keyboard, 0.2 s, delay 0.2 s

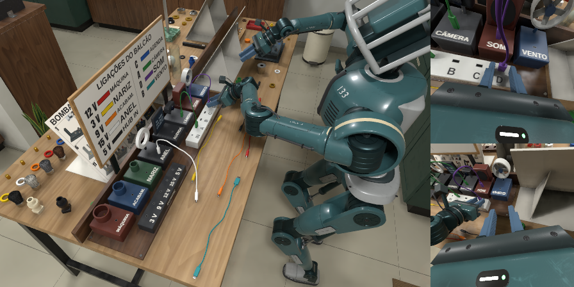R 121 673 1155, -80 60 -8, -10 0 100, 27. L -20 819 1020, -75 60 26, 33 0 94, 31. Base. Camera 886, 0 73 68, 100 0 0

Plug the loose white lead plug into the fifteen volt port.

L> d18 r18 s7
